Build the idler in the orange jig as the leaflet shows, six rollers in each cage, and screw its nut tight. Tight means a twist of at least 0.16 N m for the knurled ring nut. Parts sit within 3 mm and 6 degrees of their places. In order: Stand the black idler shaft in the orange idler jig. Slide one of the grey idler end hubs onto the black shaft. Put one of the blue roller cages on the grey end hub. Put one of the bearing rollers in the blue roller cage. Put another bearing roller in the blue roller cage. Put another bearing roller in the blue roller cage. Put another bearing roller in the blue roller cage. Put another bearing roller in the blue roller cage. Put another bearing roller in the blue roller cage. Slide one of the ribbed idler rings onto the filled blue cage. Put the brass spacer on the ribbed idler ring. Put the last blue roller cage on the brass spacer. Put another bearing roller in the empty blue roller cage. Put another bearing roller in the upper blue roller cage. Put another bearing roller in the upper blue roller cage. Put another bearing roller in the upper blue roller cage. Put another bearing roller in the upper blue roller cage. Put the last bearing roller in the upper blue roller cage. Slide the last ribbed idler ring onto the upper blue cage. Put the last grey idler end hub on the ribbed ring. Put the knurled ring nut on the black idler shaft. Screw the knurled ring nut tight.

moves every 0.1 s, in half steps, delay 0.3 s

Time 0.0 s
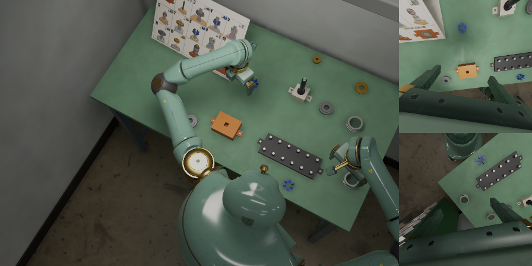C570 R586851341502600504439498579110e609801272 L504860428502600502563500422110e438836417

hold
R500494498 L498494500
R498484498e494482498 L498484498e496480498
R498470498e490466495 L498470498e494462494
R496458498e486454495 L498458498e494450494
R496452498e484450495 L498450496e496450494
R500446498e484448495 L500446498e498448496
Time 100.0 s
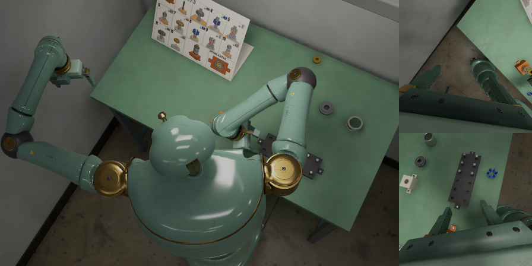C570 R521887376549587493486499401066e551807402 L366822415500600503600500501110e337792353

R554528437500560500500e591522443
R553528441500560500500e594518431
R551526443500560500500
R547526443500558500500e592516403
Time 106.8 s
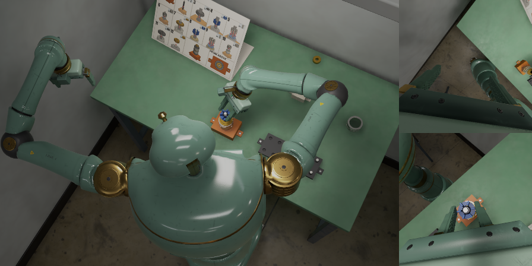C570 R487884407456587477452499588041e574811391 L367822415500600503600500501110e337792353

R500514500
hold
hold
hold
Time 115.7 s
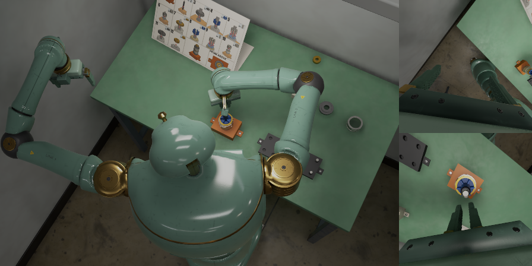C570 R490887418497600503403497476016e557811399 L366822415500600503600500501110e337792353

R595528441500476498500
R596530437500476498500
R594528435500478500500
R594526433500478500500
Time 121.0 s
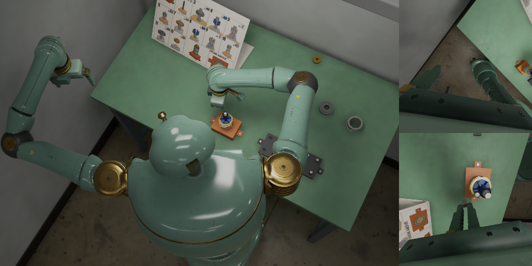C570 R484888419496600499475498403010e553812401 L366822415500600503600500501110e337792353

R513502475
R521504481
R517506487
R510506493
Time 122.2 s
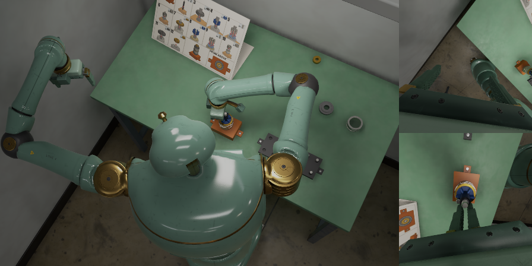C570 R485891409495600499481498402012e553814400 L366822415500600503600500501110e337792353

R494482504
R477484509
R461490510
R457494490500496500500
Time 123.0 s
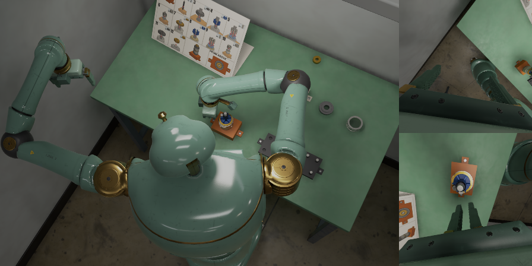C570 R477887408496600498483498401015e547812402 L366822415500600503600500501110e337792353

R586516435500484500500
R601522444498484500500
R609528450498484500500
R613528452500484500500
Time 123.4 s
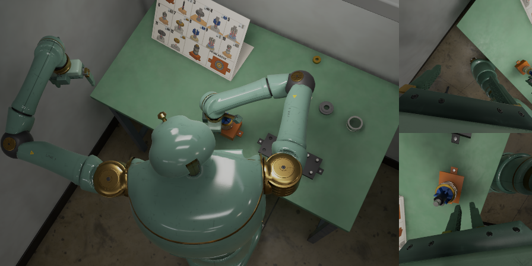C570 R484888394496600499493498400020e550812401 L366822415500600503600500501110e337792353

R613526452500484498500
R613524450500482498500
R611522450498482498500
R611522452498484498500
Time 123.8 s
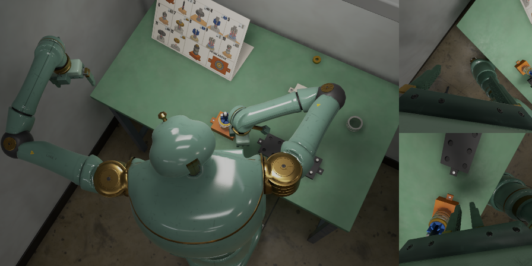C570 R507894383495600498506498400020e573815391 L367822415500600503600500501110e337792353

R607524454500484500500
R605526456500484500500
R603526458500484498500
R590520461500486498500
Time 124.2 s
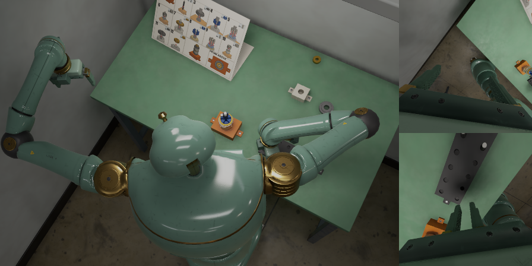C570 R532899372496600497519498402020e595815368 L367822415500600503600500501110e337792353

R578516466500488500500
R556522473500492500500
R537530482500494498500
R518528493
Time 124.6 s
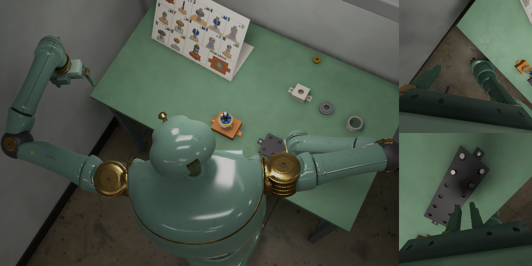C570 R553904364497600497530498404020e607809342 L367822415500600503600500501110e337792353

R506522500
R502512500
R500504500
hold
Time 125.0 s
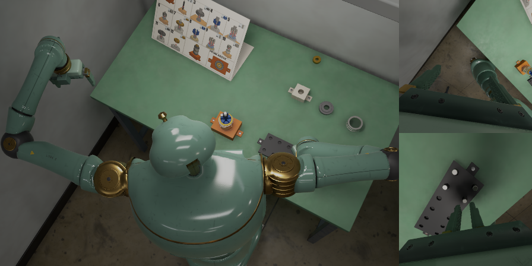C570 R560910361497600496533498406020e608807334 L367822415500600503600500501110e337792353

R500500500
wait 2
R500506498
R500512498
R500514498
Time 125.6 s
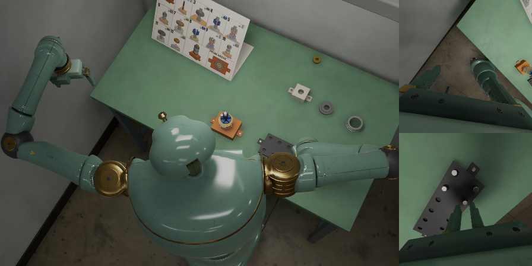C570 R560911361497600496533498406020e608808336 L367822415500600503600500501110e337792353

R502512498
R500506500
R500502500500500500480
hold
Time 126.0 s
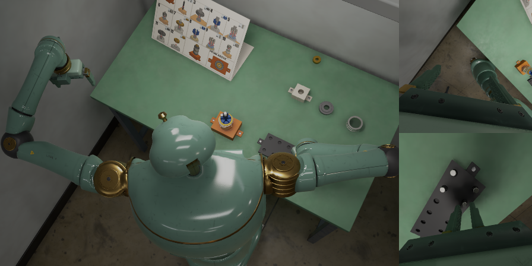C570 R560914360497600496533497406020e608809337 L367822415500600503600500501110e337792353

R500500500
hold
R500498500
R500488500
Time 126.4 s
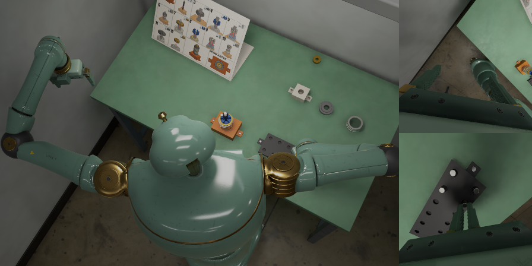C570 R560915360497600496533497406010e608810338 L367822415500600503600500501110e337792353

R498474500
R492458502
R486450507
R463460516500494500500
R439474525500488500500
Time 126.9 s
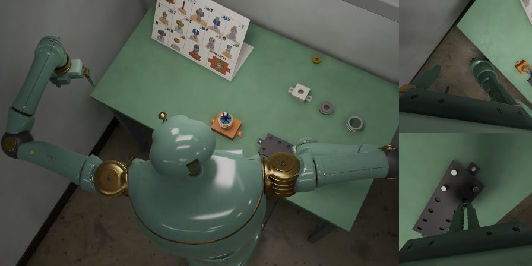C570 R560911361497600496533497406010e608808336 L367822415500600503600500501110e337792353

R418478537500484500500e477538589
R403478545500482500500e464544608
R397478544500482502500e447536621
R395476546500482502500e435528623
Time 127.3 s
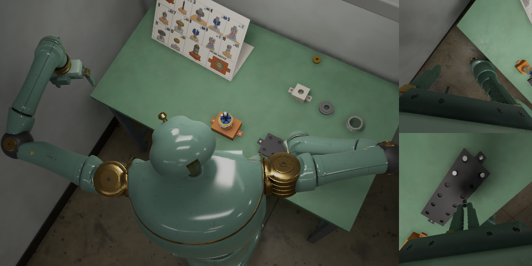C570 R550903365498600497539498408010e607809340 L367822415500600503600500501110e337792353

R393476548500480500500
R393478546500480500500
R393478546500482502500
R395476546502482502500
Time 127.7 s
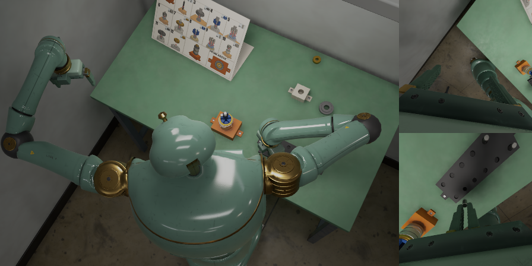C570 R527898375498600496551498414010e597817365 L367822415500600503600500501110e337792353

R395476546502482502500
R399476542500482500500
R410480539500482500500
R422484536500482502500
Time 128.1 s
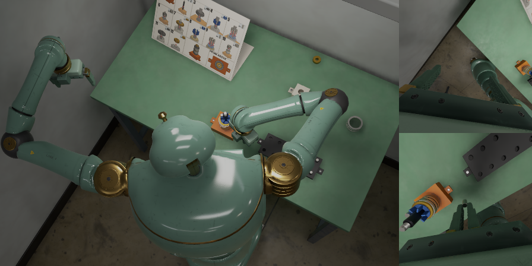C570 R503893386498600496563498423010e576819388 L367822415500600503600500501110e337792353

R444490537500486502500
R466498542502492502500
R490504539502494502500
R506504530
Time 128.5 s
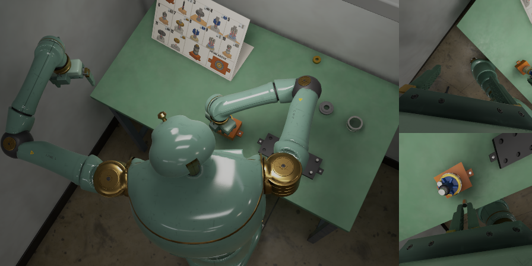C570 R485889394499600495573497432010e556817399 L366822415500600503600500501110e337792353

R517504521
R521504513
R518504509
R510504505
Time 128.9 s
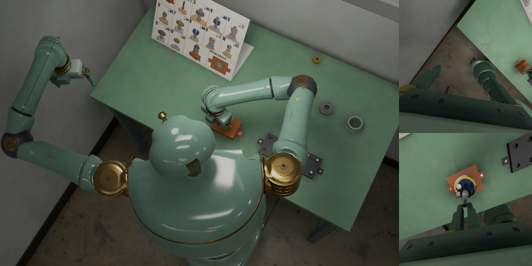C570 R483890402499600495576498434010e552817400 L367822415500600503600500501110e337792353

hold
hold
R500500500
hold
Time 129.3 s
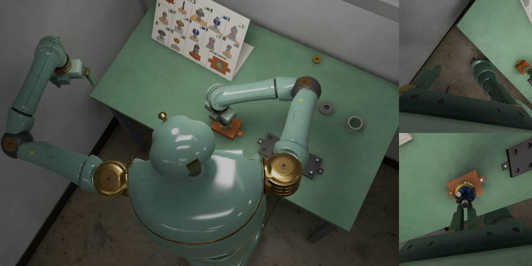C570 R486891404498600496575498434010e556818399 L367822415500600503600500501110e337792353

hold
hold
R502500500500500500514
R502500500500500500506
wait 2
R498494498
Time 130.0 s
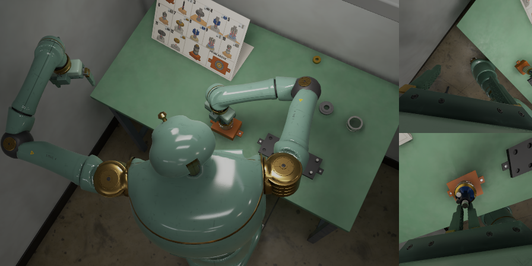C570 R486891404499600496575498434023e555818399 L366822415500600503600500501110e337792353

R498484498
R488480491
R473486480
R476494467
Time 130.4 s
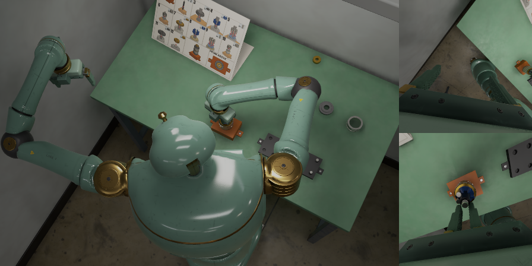C570 R486890404499600496575498434016e555817399 L367822415500600503600500501110e337792353

R499496452500504498500
R533502450500508500504
R568510458500510500500
R596518465500510500500
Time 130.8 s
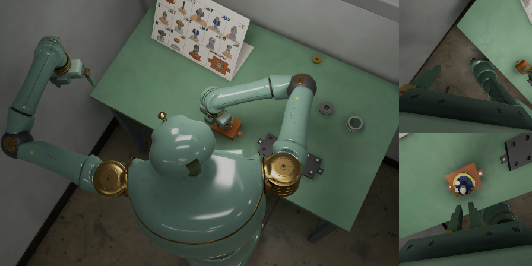C570 R482888399499600496575498434016e552816400 L366822415500600503600500501110e337792353

R610522470500512500500
R618526471498512500500
R616526472498512500500
R616524474500512498500
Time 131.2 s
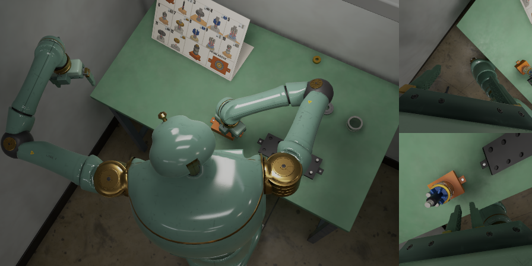C570 R498890390498600496570499428020e564816395 L367822415500600503600500501110e337792353

R617524477500512498500
R617524477500512500500
R616522476500512500500
R616522474500512498500
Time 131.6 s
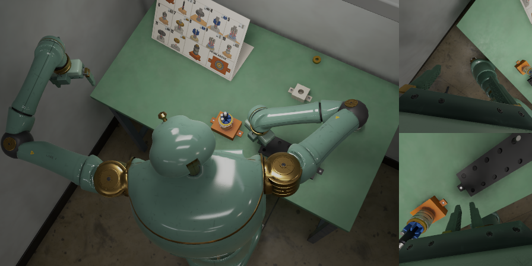C570 R524896384498600496563498422020e588816377 L367822415500600503600500501110e337792353

R614524472500512498500
R606524476500512498500
R589520481500510500500
R569522486500508500500
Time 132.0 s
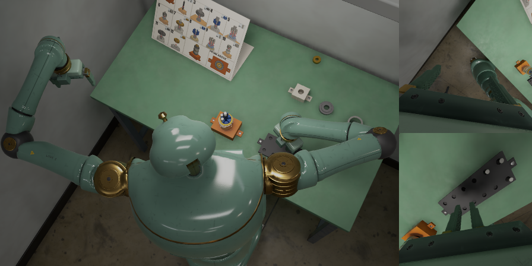C570 R549901379498600496555498417020e604812352 L367822415500600503600500501110e337792353

R549528489
R528530494500502498500
R512524499
R502516500500502500500
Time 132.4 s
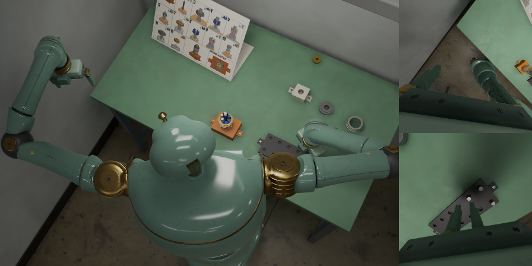C570 R567906375497600496550498413020e608807335 L367822415500600503600500501110e337792353

R500508498
hold
hold
hold
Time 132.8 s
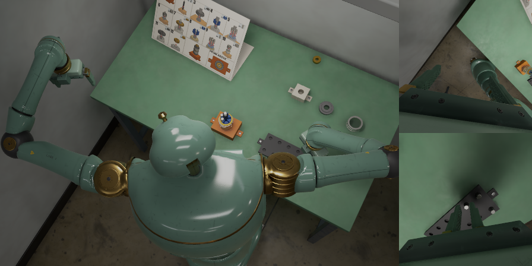C570 R570911374498600496548498413020e608807336 L367822415500600503600500501110e337792353

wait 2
R500506500
R500510500
R502512500
R502510500
R502508500
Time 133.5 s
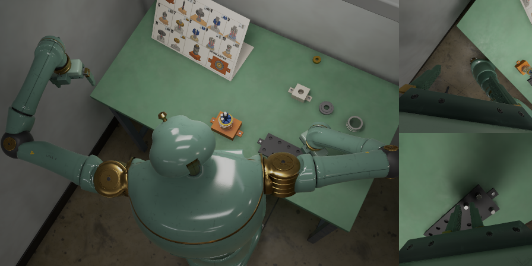C570 R570912374498600496548498413020e608808336 L367822415500600503600500501110e337792353

R500504500500500500480
hold
hold
hold
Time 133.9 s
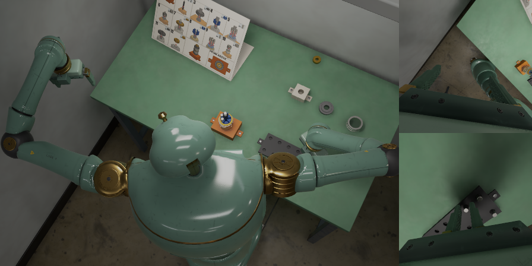C570 R570914374498600496548498413020e608809338 L367822415500600503600500501110e337792353

R500498498
R500486498
R500474500
R494458504
R483448511
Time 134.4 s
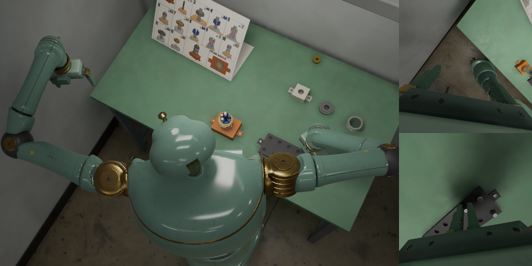C570 R570914374498600496548498413010e608809338 L367822415500600503600500501110e337792353

R461458524500504500500
R438470537500510500500
R417474545498514500500
R403474551498514500500e472524599
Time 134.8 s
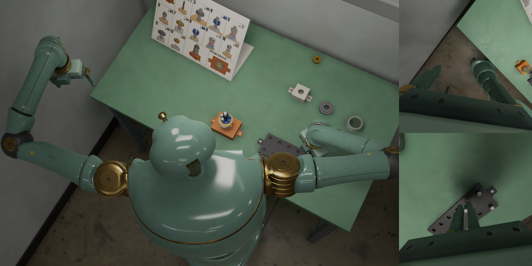C570 R568906375498600497548498413010e608806334 L367822415500600503600500501110e337792353

R401474555500514500500e462518608
R403472557500514500500
R401474557500514500500
R399476558502514502500
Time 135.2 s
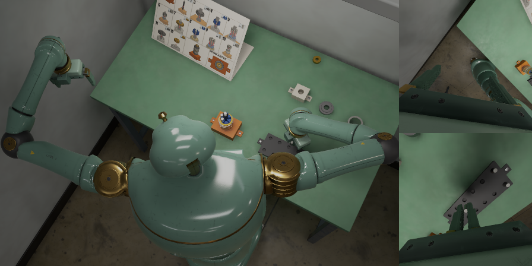C570 R551900385497600496540497409010e605811350 L367822415500600503600500501110e337792353

R401478557502514502500
R403476555500514500500
R409476551500514500500
R419476544502514502500
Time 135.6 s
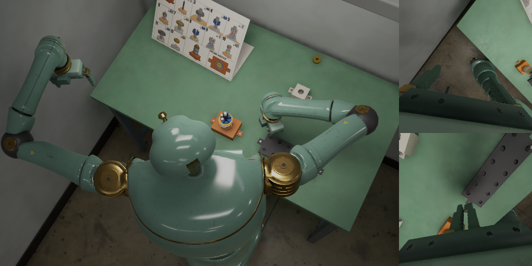C570 R529894397497600497530498405010e592814373 L367822415500600503600500501110e337792353

R430486532502510502500
R439494523500506500500
R453500511500504500500
R466502500
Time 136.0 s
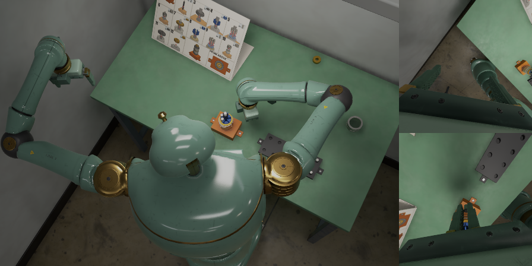C570 R509889408497600497519498402010e576813389 L366822415500600503600500501110e337792353

R472504492
R477504489
R487504489
R492506492
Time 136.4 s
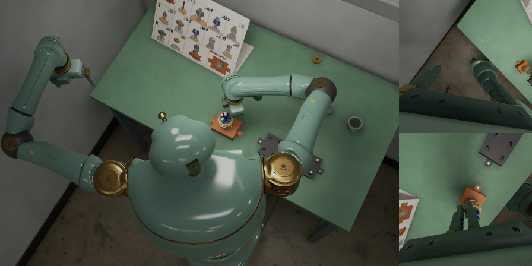C570 R498889411497600497516498401010e566813395 L366822415500600503600500501110e337792353

hold
hold
hold
hold
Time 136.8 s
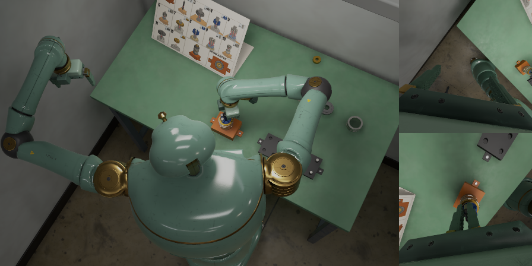C570 R495890409497600497516498401010e563814396 L366822415500600503600500501110e337792353

R500498498500500500514
R500498500500500500505
R500500500
hold
R500494500
